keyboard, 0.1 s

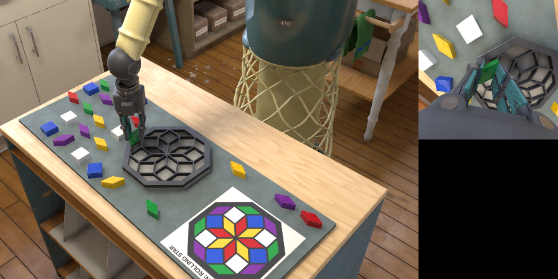R -226 900 1063, 1 100 0, 100 -1 0, 26. Base. Camera 987, -1 66 75, 100 1 0

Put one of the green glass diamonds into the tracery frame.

> a1 f5 e1 x6
